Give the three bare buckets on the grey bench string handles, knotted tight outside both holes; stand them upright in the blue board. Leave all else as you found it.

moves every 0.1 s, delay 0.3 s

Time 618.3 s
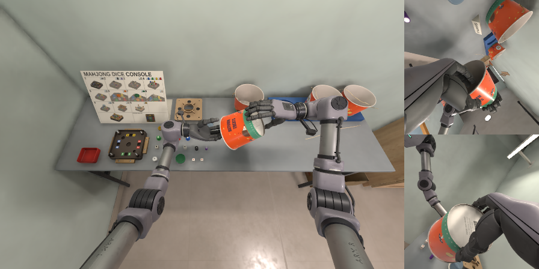C562 R555628331429571500429429501096t515487621i526608623m505610623r484610619l461601604e595625256 L521638338579439499439421501040t515480625i523426625m505426625r487426621l466425610e458635259 E500562

Rt501504501i502494502m498497500l500499500 L502498500
Ri502494502m498497500
Ri502494502m498497500
Rt500504501i502495502m498497501
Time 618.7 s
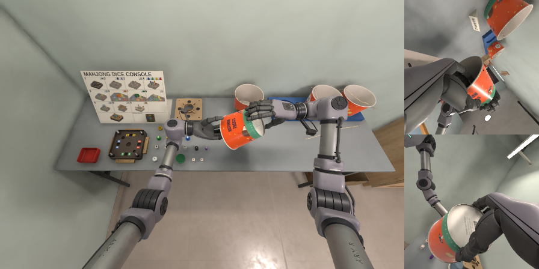C562 R555628331429571500429429501096t515487621i526609623m505610624r484610619l461601604e595625256 L525635338579439500439421501040t515480625i523426625m505426625r487426621l466425610e459635258 E500562

Rt499504501i502495502m498497501
Ri502495502m498497501
Ri502494502m498498501 Lt500496500i500503500m500503500r500503500l501503500
Ri502494502m498498501 Lt500494500i500505500m500505500r500505500l501504500
Ri502494502m498497501 Lm500505500
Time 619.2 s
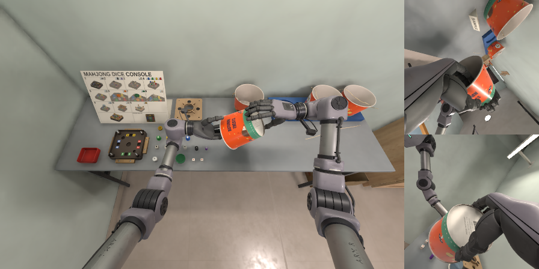C562 R555628331429571500429429501096t515487622i526609623m505609624r484610619l461600604e595625256 L525635338579439499439421501040t515480625i523426625m505426625r487426621l466425610e459635258 E500562

Ri502495502m498497500 Lt500495500i500505500m500505500r500505500l501504500
Ri502495502m498497500 Lt500495500i500505500m500505500r500505500l501505500
Ri502494502m498498500 Li500505500m500505500l501505500
Ri502494502m498498500 Lt500495500i500505500m500505500r500505500l501505500
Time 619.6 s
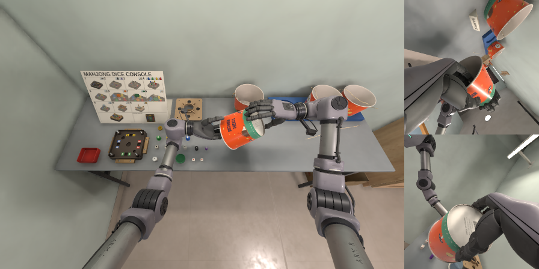C562 R555628331429571500429429501096t515487622i526608623m505609624r484610619l461600604e595625256 L525635338579439499439421501031t515476625i523430625m505430625r487430621l467428610e459635258 E500562

Ri502494502m498498500 Lt500496500i500505500m500505500r500505500l501506500
Ri503495501m498498500 Lt500496500i500505500m500505500l501506500
Ri503495502m498498501 Lt500495500i500505500m500505500r500505500l501506500
Ri503495502m498497501 Lt500495500i500505500m500505500r500505500l501506500
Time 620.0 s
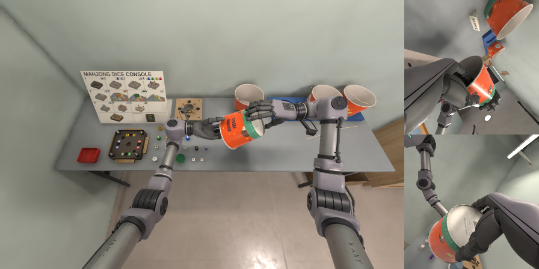C562 R555628331429571500429429501096t515487622i526608623m505609624r484610619l461600604e595625256 L525635338579439499439421501018t515470625i522436625m505437625r488436621l468435610e459635258 E500562

Ri503495502m498497501 Lt500495500i500505500m500505500r500505500l501506500
Ri502494502m498497500 Lt500495500i499505500m500505500r500505500l501506500
Ri502494502m498498500 Lt500495500i499506500m500505500r500505500l500501499
Ri502494502m498498500 Lt500495500m500505500r500505500l500500499
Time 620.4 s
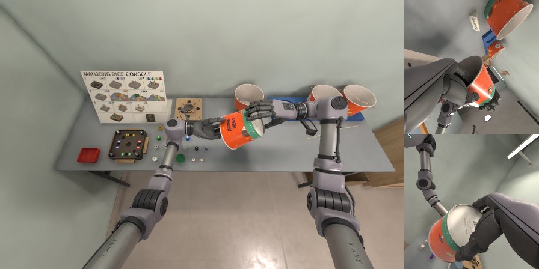C562 R555628331429571500429429501096t515487622i526609623m505609624r484610619l461600604e595625256 L525635338579439499439421501008t515465625i521441625m505442625r488441622l469441610e459635258 E500562

Ri502494502m498498501 Lt500496498i500503498m500501499r501506500l500502499
Ri502495502m498498501 Lt500494497i500503498l500501500
Ri503495502m498498501 Lt500497498i500502498
Ri502495502m498497500 Lt500494499i500505499m500502500r500502499
